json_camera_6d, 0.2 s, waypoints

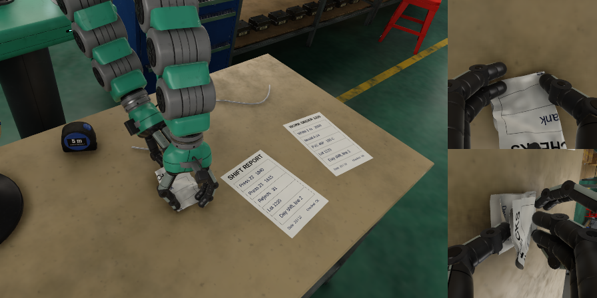R -110 40 744, 47 87 10, 53 -19 -83, 21, tips 0 -19 146, 12 18 147, -12 18 147. L -73 107 712, -4 83 56, -92 19 -33, 34, tips 0 27 146, 12 -25 146, -12 -25 146. Camera 602, 14 -70 -70
{"right": {"position": [-0.110, 0.040, 0.744], "rotation": [0.705, -0.446, 0.552, 0.528, -0.189, -0.828], "gripper": 0.021, "thumb": [0.000, -0.019, 0.146], "index": [0.012, 0.018, 0.147], "middle": [-0.012, 0.018, 0.147]}, "left": {"position": [-0.073, 0.107, 0.712], "rotation": [0.380, 0.533, -0.756, -0.924, 0.187, -0.333], "gripper": 0.034, "thumb": [0.000, 0.027, 0.146], "index": [0.012, -0.025, 0.146], "middle": [-0.012, -0.025, 0.146]}}

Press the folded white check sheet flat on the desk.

{"right": {"position": [-0.110, 0.042, 0.744], "rotation": [0.705, -0.446, 0.552, 0.529, -0.189, -0.828], "gripper": 0.011, "thumb": [0.000, -0.014, 0.146], "index": [0.012, 0.014, 0.147], "middle": [-0.012, 0.012, 0.147]}, "left": {"position": [-0.074, 0.113, 0.719], "rotation": [0.381, 0.532, -0.756, -0.923, 0.176, -0.341], "gripper": 0.041, "thumb": [0.000, 0.026, 0.146], "index": [0.012, -0.025, 0.147], "middle": [-0.012, -0.037, 0.150]}}
